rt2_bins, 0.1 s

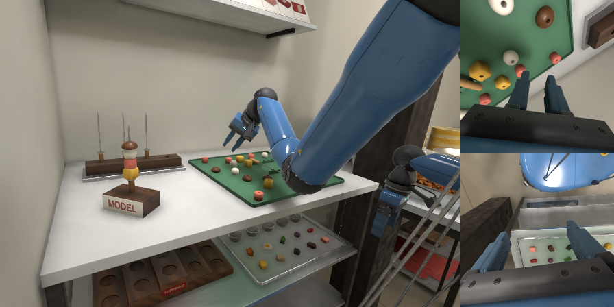R 192 -224 756, 7 0 -100, 0 100 0, 94. L 663 22 933, 60 11 -79, 56 66 51, 28. Camera -2 560 1129, 75 -61 -26, -62 -78 6

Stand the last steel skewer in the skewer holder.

0 128 128 128 128 128 128 0 126 121 129 118 132 136 180
